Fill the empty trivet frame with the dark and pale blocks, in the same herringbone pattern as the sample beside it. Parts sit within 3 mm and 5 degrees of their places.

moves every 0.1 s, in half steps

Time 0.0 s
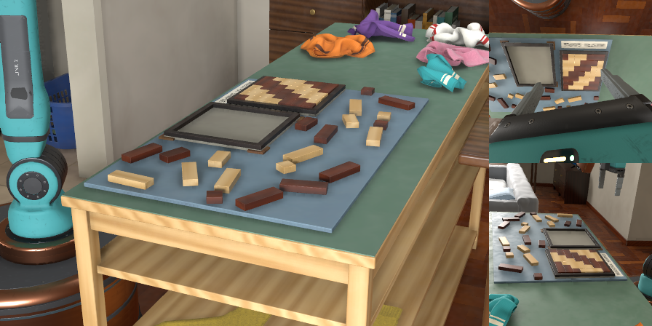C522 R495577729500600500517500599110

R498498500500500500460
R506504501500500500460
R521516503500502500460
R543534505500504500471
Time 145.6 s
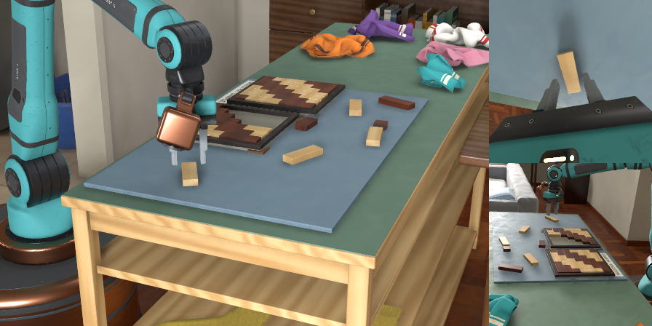C522 R473643602500600500599500511045

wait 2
R500508504
R499520506
R499526506
R499526506
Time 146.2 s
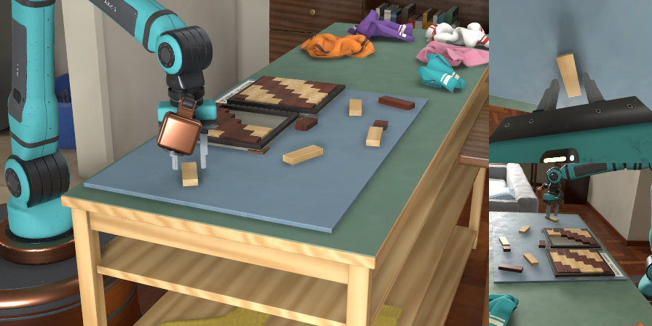C522 R473646603500600500599500511045

hold
hold
R498500502
hold
hold
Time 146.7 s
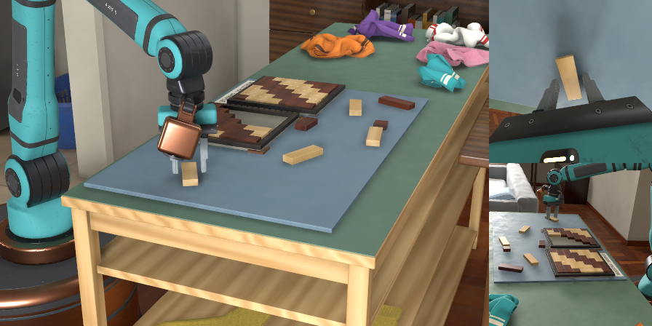C522 R473648603500600500599500511045

R498498502500500500460
R500498502500500500460
R500498502500500500461
hold
hold
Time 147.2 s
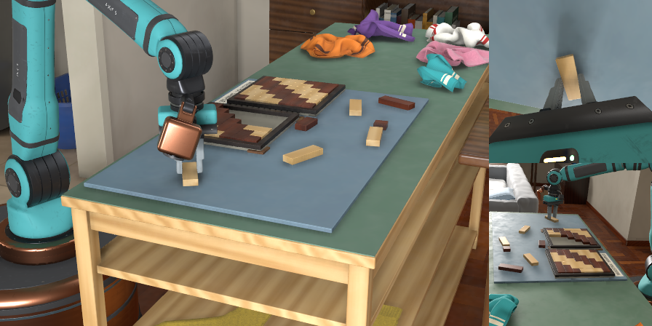C522 R473648603500600500599500511029

hold
R498484502
R500470504500498500500
R506454515500492500500
R515446532500482500500
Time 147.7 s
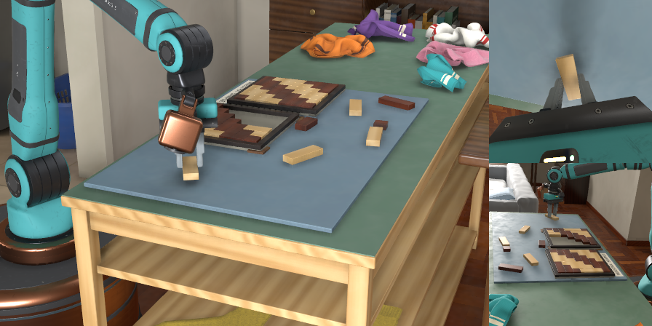C522 R473644604500600500599500513029

R526450555500470500500
R536460576500462500500
R546476594500456500500
R554488608500454500500
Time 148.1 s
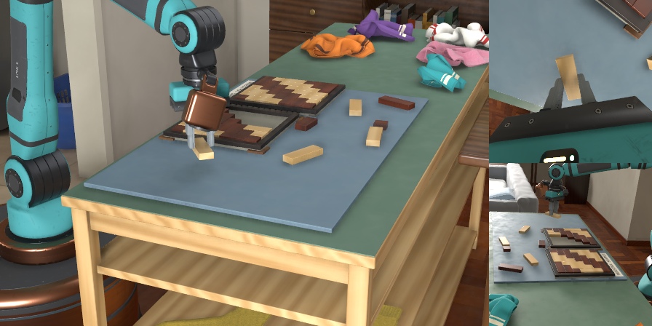C522 R479638615500600500595501533029

R557494614501452498500
R558496618501452498500
R558496619501452498500
R559498618503454499500
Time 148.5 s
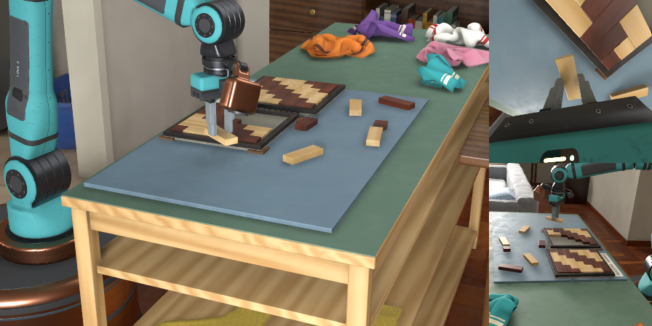C522 R487638631500600499585501553029

R559498617503454499500
R559498616503454500500
R559498618501452498500
R558500617501452499500
